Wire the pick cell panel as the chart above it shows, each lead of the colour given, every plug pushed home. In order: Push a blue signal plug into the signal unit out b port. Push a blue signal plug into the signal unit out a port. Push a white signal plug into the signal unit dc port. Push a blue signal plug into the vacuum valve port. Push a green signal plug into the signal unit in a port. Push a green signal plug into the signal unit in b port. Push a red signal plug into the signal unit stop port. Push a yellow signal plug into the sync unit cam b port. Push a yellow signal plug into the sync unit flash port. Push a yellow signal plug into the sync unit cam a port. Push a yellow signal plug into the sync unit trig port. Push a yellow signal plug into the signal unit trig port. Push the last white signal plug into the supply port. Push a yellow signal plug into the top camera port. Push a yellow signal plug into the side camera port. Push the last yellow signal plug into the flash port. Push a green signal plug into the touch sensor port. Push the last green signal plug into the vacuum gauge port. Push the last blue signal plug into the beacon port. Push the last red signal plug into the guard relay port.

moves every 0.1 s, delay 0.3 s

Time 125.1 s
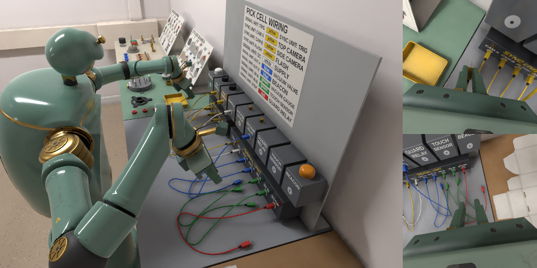C535 R509624375546586520533504406022e447608313 L485659555544587523552497414012e402631570

L514484500500508499500
L512492501500504500500
L511496503
L507499502
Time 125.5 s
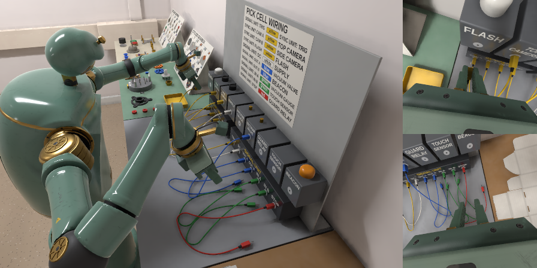C535 R509624375546586520533504406022e447608313 L495647554548587512530497405012e408628569

hold
hold
hold
L506499503
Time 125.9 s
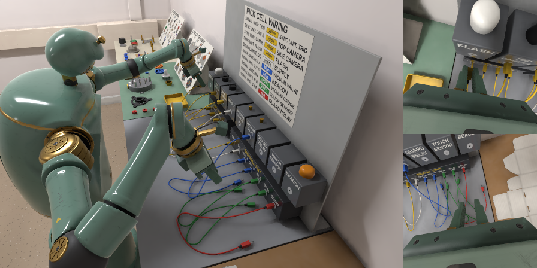C535 R509624375546586520533504406022e447608313 L499645555548587510526497404012e412628567

L512499505
L512499504
L509499503
L507498502
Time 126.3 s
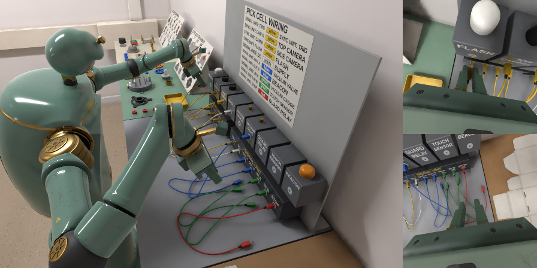C535 R509624375546586520533504406022e447608313 L500645556549587510526497404012e412628567

L508500503
hold
L501500501501500499514
L501500500501500499506
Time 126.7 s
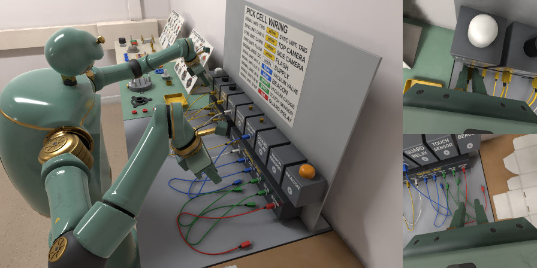C535 R509624375546586520533504406022e447608313 L504645557548587510526496404012e416627565

L500500500500500499500
hold
hold
L495500498
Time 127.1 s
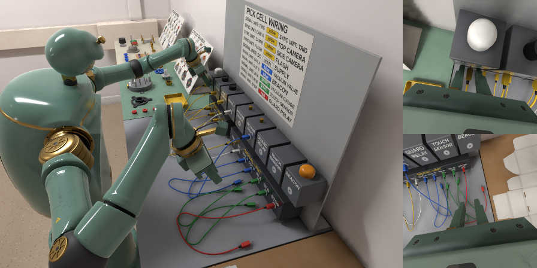C535 R509624375546586520533504406022e447608313 L506645557549587510526497404018e416627564

L491500497
L492499498
hold
hold
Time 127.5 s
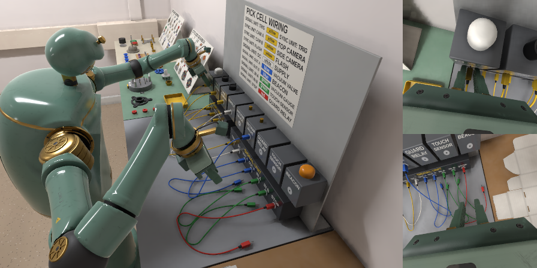C535 R509624375546586520533504406022e447608313 L504645557549587510526497404018e415628565

L500500500500500500482
hold
hold
hold
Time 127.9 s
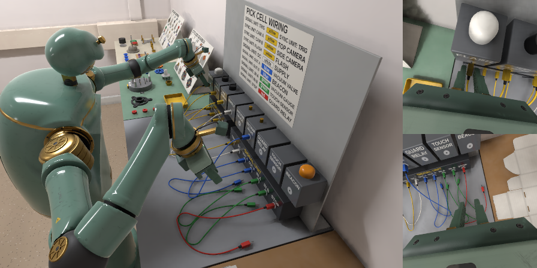C535 R509624375546586520533504406022e447608313 L503645557549587510526497404018e414628566

L500499500
L503499501
L506499501
L508499502
L508500503
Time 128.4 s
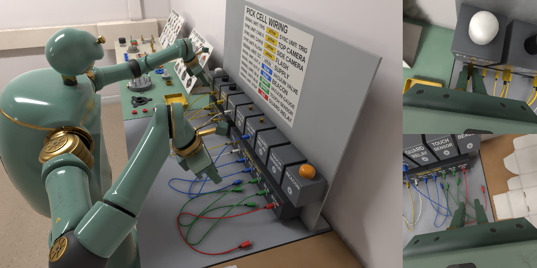C535 R509624375546586520533504406022e447608313 L503645557549587510526497404012e414628566

L502500501
L497500500
L497499499
L497499499
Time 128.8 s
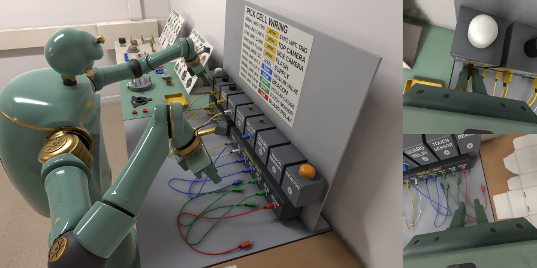C535 R508624375546586520533504406022e447608313 L504645557548587510526497404012e416627565

hold
hold
L502500500
L506500501
L507500502
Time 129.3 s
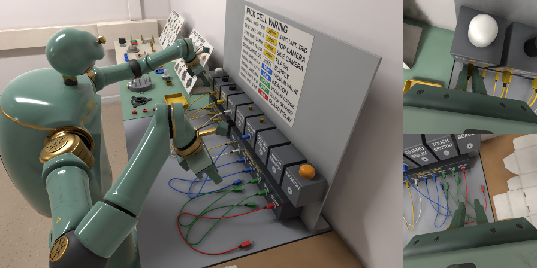C535 R509624375546586520533504406022e447608313 L504645557549586511526497404012e415628565

hold
L503501501
L500501500
L500501500
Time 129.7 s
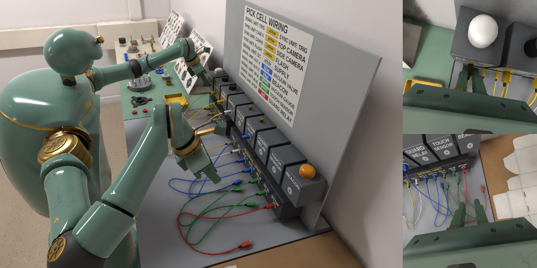C535 R508624375546586520534504406022e447608313 L504645557548587510526497404012e416627564

L500500500
hold
hold
L501500500500500500514
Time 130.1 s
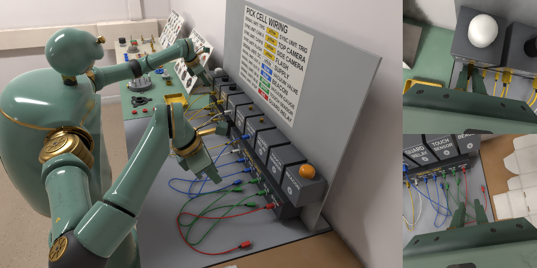C535 R509624375546586520533504406022e447608313 L504645557549587510526497404012e415628565

L501500500500500500510
L500500500
hold
R501502502 L498496500
R506507504500502499500 L496491499
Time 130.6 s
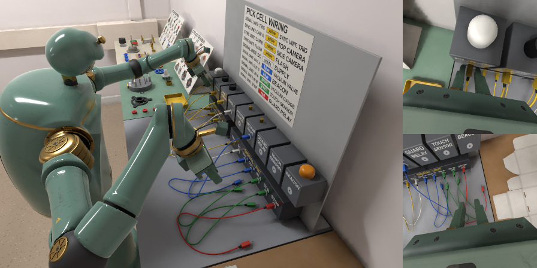C535 R509624375546586520533504406022e447608313 L505645557549587510526497404022e415627565

R512515508500503498500 L491484499
R517523512500505498500 L482476499
R522528516501506498500e516500508 L471475501
R526532519501507497500 L459480503
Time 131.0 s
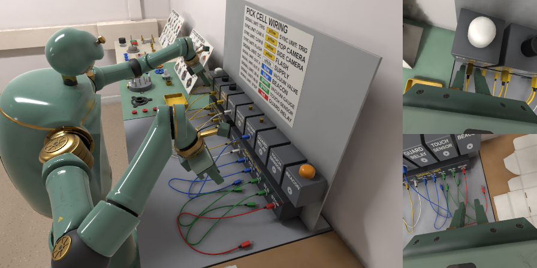C535 R512627377548586519531503405022e449608314 L503642557549587511527497404022e415626566

R528534521500508497500 L450485504
R527535522500508497500 L447487504e456491516
R527534522501508497500 L448488504e455491513
R528535522501507496500 L448488505e453489510
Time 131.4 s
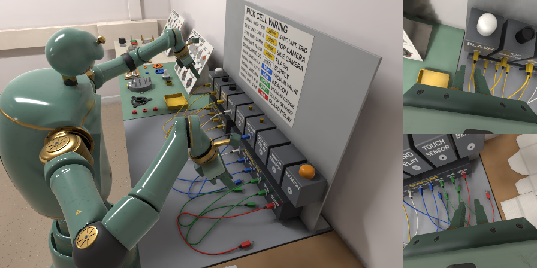C535 R521639384551585515523503403022e455608318 L490634557549586511527497404022e407621570

R528535522501508496500 L450489505
R526536521501509496500 L453490504
R520536520501507497500 L461492503
R512535516 L472494502
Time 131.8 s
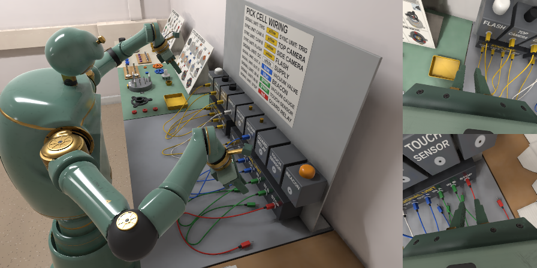C535 R533654393556582509512503401022e466612327 L468628559550586511527497404022e387617576

R505529512 L483496501
R500520507 L492498500
R499511504
hold
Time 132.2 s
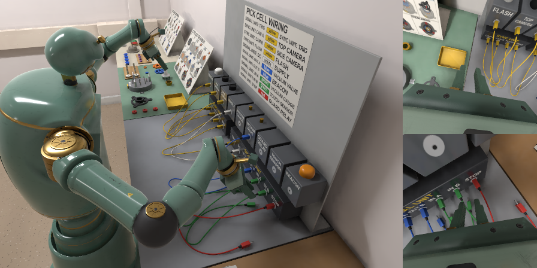C535 R540670401559581505504504400022e475619338 L453625560549586511527497404022e369612576

hold
hold
R497500503500500500478
R494502508
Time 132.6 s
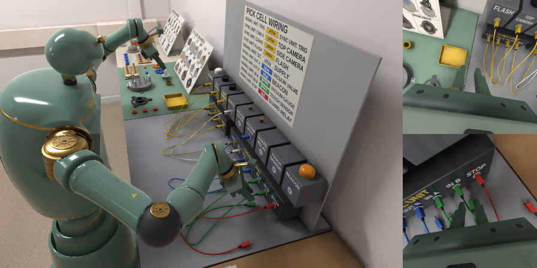C535 R540673402559581505504504400022e476620339 L452625560549587510526497404022e369612576

R490504514
R490506516e507500510
R495512511
R502517503
R504514494
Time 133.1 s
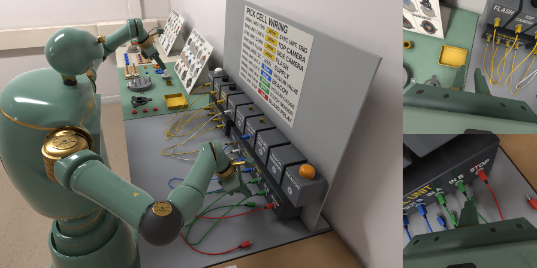C535 R537674406559581505504504400000e478621341 L452625560549587510527497404022e369612576

R502506487
R500501486
R499500489500500500526
R500500493
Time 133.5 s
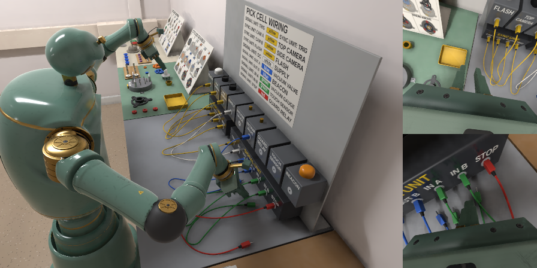C535 R537680407559581505504503400000e478623342 L452625560549587510526497404022e369612576

hold
hold
hold
R501501500
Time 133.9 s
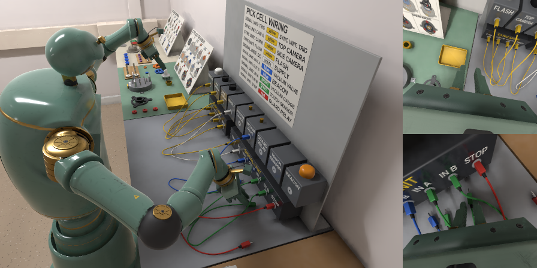C535 R537680403559581505504504400026e476623339 L452625560549587510526497404022e369612576

R503504500
R505506500
R505506499
R503505499
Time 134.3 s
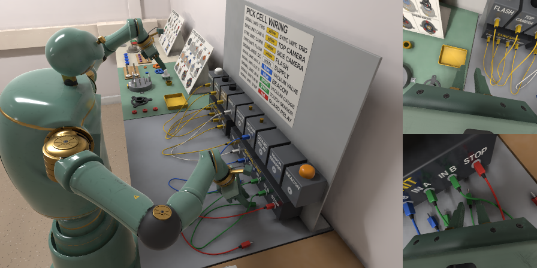C535 R538681403559581505504503400026e476623339 L452625560549587510526497404022e369612576

R500503499
hold
R500500499
R500500499500500500474
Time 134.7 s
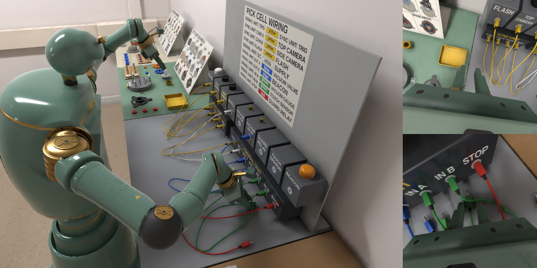C535 R540683402559581505504503400026e476624340 L452625560549587510526497404022e369612576

hold
hold
hold
hold
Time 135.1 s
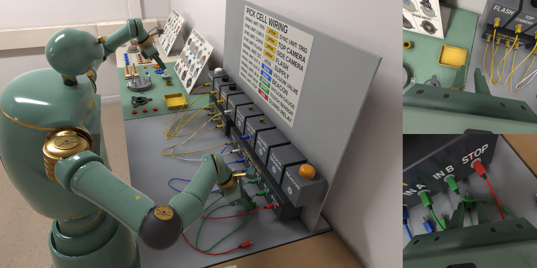C535 R540683402559581505504503400014e476624340 L452625560549587510526497404022e369612576

hold
R494498500
R487495500
R479486499
R475475498
R479463497
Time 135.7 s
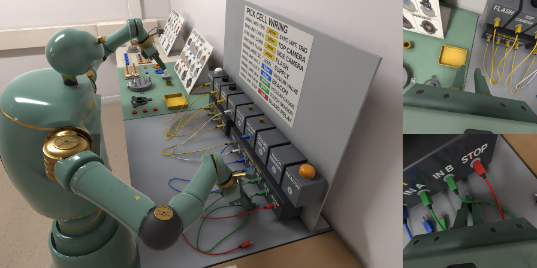C535 R539683402559581505504503400011e476624339 L452625560549587510526497404022e369612576

R488454496500499500500
R501452496500493500500e493478490
R513454497499487500500
R522456499500484500500
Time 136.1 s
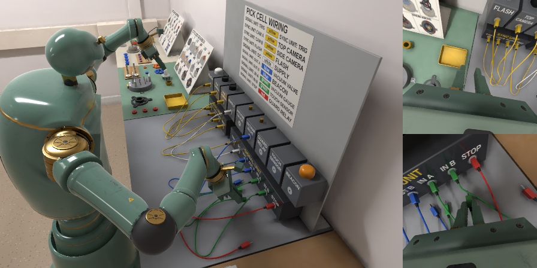C535 R530673401559580506504504400011e473621335 L452625560549587510526497404022e369612576

R526458500500484500500
R523466500500487499500
R517476500500491499500
R514487502
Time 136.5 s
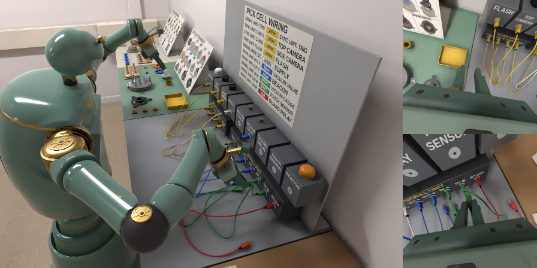C535 R534654401557581514520503402011e471613331 L452625560549587510526497404022e369612576

R513494503
R508499502
hold
hold
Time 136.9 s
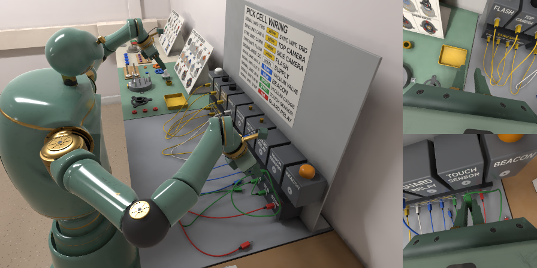C535 R543644401555581522534503406011e472610333 L452625560549587510526497404022e369612576

hold
hold
hold
R495501497
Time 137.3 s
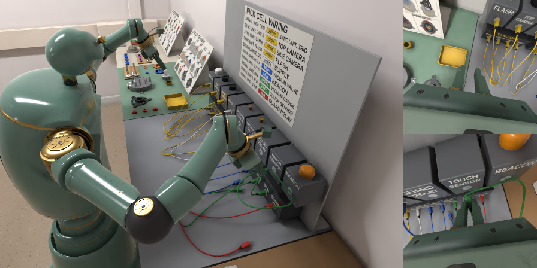C535 R545643402555581522533503406011e473610334 L452625560549587510526497404022e369612576

R490502496500500501500
R488504495499500504500
R487506496498500509500
R484509495496500513500
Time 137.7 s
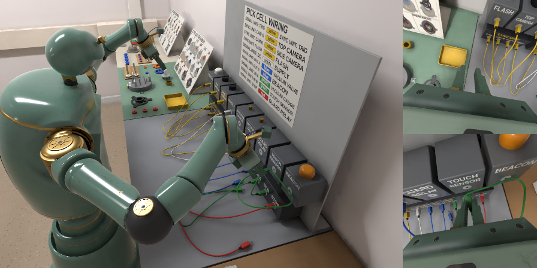C535 R544644401555581522533503406011e472611334 L452625560549587510526497404022e369612576

R481512494495500516500
R479512494495500517500
R477513494495500516500
R472516493496500512500
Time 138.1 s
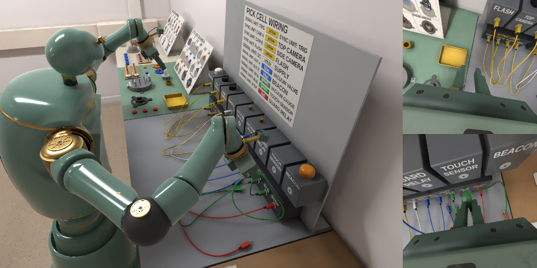C535 R538648399543588519533504406011e472609333 L452625560549587510526497404022e369612576

R467519492497500509500
R465519492
R467517492
R475514494
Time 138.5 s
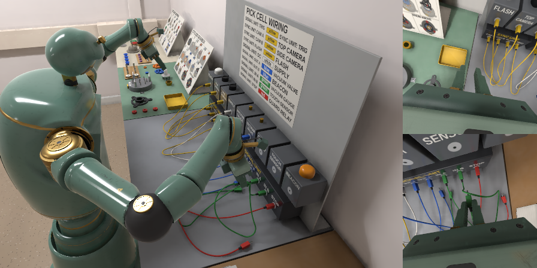C535 R529653396526596513532505405011e472609334 L452625560549587510526497404022e369612576

R483509496
R492504498
hold
hold
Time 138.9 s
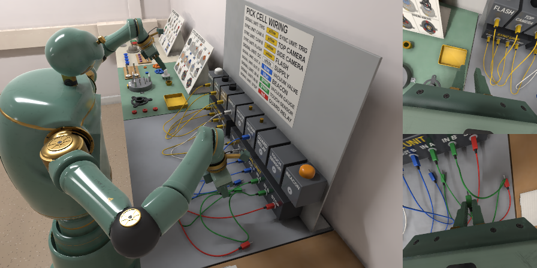C535 R515661393522597512532505405011e466612327 L452625560549587510526497404022e369612576

R494499502
R487499505
R477496508
R471490510
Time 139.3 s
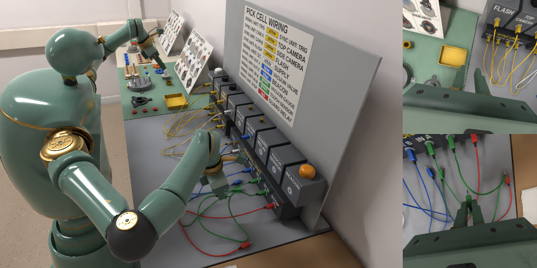C535 R514662393522597512532505405011e466612326 L452625560549587510526497404022e369612576

R480474510
R496459508
R514455506e508477510
R526460504501500499500e508481511
